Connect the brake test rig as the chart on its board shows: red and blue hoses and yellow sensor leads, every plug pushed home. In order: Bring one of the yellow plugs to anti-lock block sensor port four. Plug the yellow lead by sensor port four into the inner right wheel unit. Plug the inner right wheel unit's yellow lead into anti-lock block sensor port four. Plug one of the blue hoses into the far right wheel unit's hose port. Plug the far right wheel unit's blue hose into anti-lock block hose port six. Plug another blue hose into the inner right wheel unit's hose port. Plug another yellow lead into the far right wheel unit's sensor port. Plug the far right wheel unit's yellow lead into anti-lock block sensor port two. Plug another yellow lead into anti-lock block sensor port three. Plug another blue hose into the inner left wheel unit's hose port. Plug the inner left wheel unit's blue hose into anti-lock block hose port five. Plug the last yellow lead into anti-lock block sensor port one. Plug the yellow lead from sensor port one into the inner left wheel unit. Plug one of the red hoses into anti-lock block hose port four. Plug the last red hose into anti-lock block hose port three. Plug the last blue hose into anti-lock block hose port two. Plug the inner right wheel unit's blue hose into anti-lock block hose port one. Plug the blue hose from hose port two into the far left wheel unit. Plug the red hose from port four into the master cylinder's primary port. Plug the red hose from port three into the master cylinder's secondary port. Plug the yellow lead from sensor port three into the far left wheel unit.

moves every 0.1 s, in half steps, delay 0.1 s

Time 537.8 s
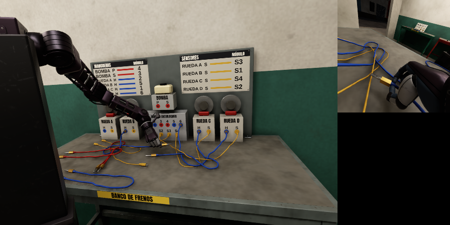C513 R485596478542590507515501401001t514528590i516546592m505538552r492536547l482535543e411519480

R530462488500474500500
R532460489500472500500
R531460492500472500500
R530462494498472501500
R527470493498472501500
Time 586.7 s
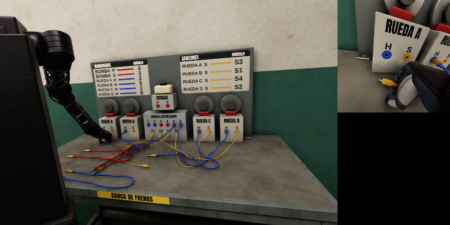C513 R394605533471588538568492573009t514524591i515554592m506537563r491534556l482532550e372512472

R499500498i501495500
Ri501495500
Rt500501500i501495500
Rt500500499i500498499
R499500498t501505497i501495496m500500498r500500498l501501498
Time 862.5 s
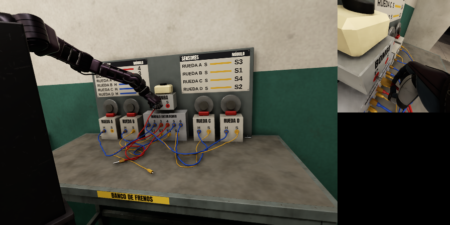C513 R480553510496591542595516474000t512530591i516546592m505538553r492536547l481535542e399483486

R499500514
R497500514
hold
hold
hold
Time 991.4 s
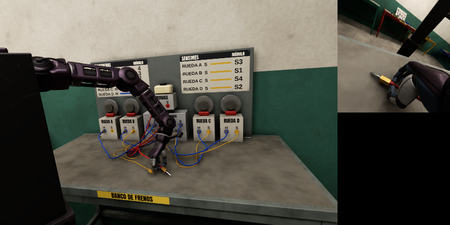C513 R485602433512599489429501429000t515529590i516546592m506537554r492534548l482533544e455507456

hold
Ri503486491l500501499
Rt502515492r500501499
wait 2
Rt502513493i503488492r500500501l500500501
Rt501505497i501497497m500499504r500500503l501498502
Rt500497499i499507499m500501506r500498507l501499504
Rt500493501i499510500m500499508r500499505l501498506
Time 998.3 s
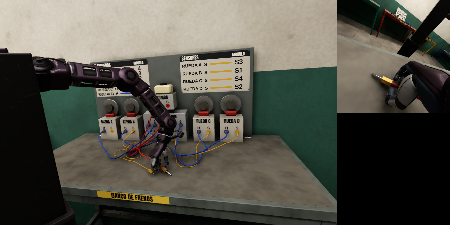C513 R486602432512599489429501429011t515523590i514556592m505536562r492534556l482533550e455507456

R498498500
hold
hold
R496498502
hold
hold
R498498500
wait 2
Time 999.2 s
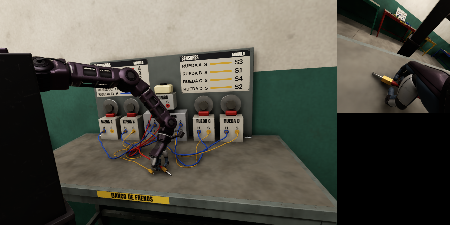C513 R486602433512599489429501429011t515523590i514556592m505536562r492534556l482533550e455507456

hold
Rt500505500i501495500
R496498500
Rt500504500i501495500
Ri500495500
Rt500501500i500495500
Rt500496500i501495500
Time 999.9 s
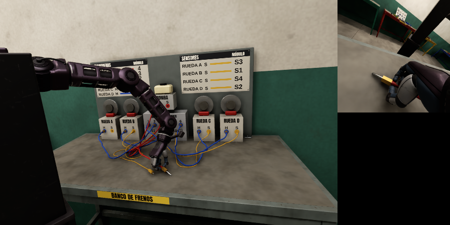C513 R486602433512599489429501429003t515528591i515551592m505536562r492534556l482533550e455507456

Ri501495500
Rt500502498i500497498
Rt501509497i501494496m500500498r500500498l500500498
Rm500500497l501500498
Rr500500497
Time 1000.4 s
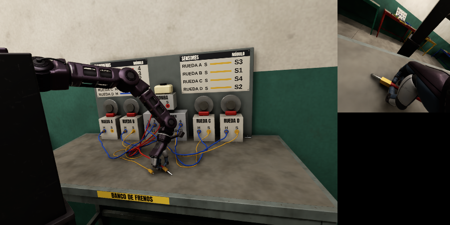C513 R486602433512599489429501429002t515527590i516546591m505536562r492534555l482533549e455507456

Ri501494497m500500497l501501498
Rm500500497r500500498
Rt500507497r500500498l500500498
Rt500508497i501493496m500500497r500500498l500500498
Ri501492496r500500498
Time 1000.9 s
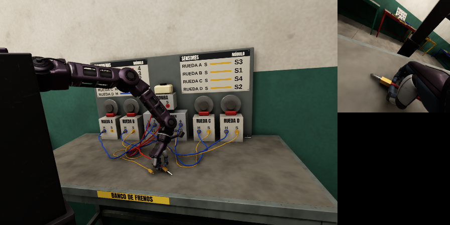C513 R486602433512599489429501429000t515528590i516546591m505536557r492534552l483534546e455507456

Rm500500498r500500498l500500498
Rt502509496m500501498r500500498l500501498
Ri502491495r500500498
Rt502510495r499501498
Rm500501499
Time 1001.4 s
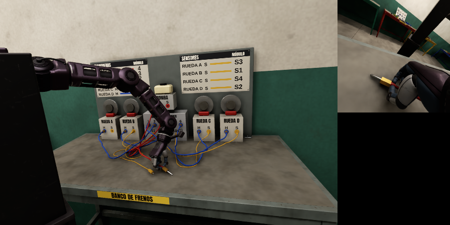C513 R486602433512599489429501429000t514528590i516546592m505537554r492534549l482534543e455507456

Rt501511495l500501500
Ri502490494r500501499
hold
Rt501512495r500501499
R498496500t502512494i502489493r500501499
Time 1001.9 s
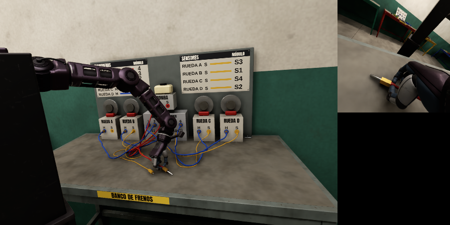C513 R486602433512599489429501429001t514529590i516546592m505538553r492535547l482535543e455507456

R496490500498496496500
R496480502495492492500t502513494i502488493r500501500
R496468504491488491500
R499462506489484487500t502513493
R499462508489482487500t502514493i503487492
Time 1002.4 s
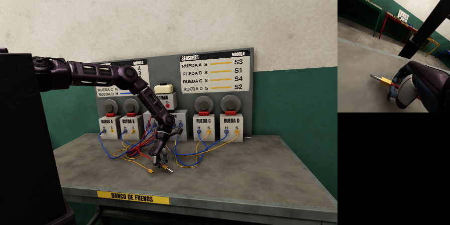C513 R486598433517598486433501426000t514529591i516546592m505538553r492536547l482535543e453504459

R499468508489480487500
R501472508493480487500t502514492i503487491
R501476510495478488500i503486491
R503478514497476490500t502515492
R505480516499476490500
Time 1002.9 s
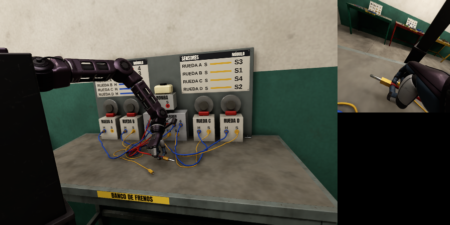C513 R487591435530594484447502415000t514529591i516546592m505538553r492536547l482535543e447496467

R508482517499476490500i503486490
R506484520499476490500
R504484520497476490500
R504484520499476488500
R504484518499476490500
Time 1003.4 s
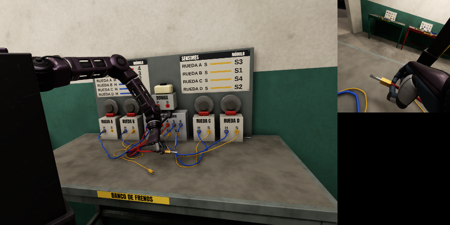C513 R490587440541591490467505406000t514529591i516546592m505538553r492536547l482535543e442492471

R502482518501476492500
R501480516503476494500
R501478516503476494500
R501480516503476494500
R504480520505476494500
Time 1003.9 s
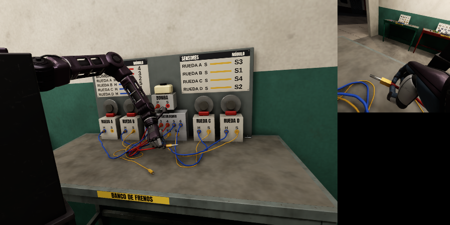C513 R491582444548588501488508401000t514529591i516546592m505538553r492536547l482535543e436488476

R504480520506474496500
R504480520506474496500
R502482518505474494500
R504484518505476494500
R501488516504480496500
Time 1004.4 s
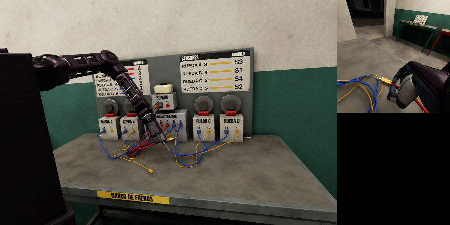C513 R493578449550585515508512401000t514529591i516546592m505538553r492536547l482535543e429486479

R501490512502486498500
R501492506502492498500
hold
R498498498
hold
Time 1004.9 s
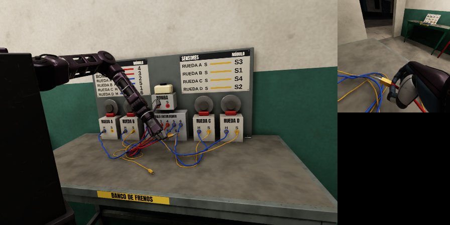C513 R494576453550583524521515403000t514529591i516546592m505538553r492536547l482535543e426486481

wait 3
R500498496
hold
R498500498
hold
hold
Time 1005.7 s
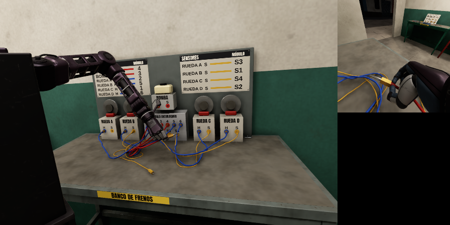C513 R494576452550583524521515403000t514529591i516546592m505538553r492536547l482535543e426486481

hold
R498494502500494500500
R499490508500488500500
R499486514502482498500
R500484520504478498500
R498482522504476498500
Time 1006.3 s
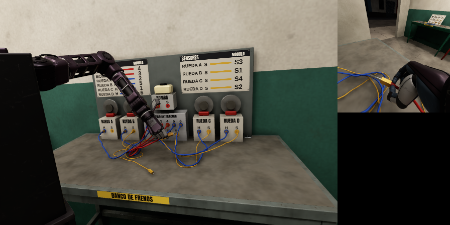C513 R494575454548583527528515405000t514529591i516546592m505538553r492536547l482535543e424486482

R500482522504476498500
R500482522504476498500
R500482522504476498500
R498482522502474498500
R498482522502474498500
